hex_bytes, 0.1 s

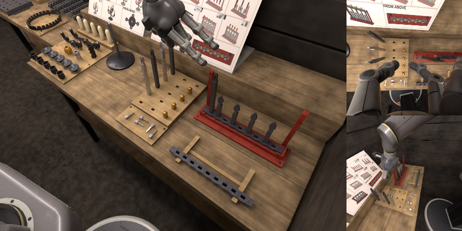R -15 393 590, 26 95 20, 76 -7 -65, 25, tips 0 -25 176, 30 125 157, 0 23 178, -30 124 157. Base. Camera 668, -5 79 62, 100 6 0

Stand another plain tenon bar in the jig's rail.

7E96CE7F880D7FF7FAD5F800800800800800800800800800800800800800800800
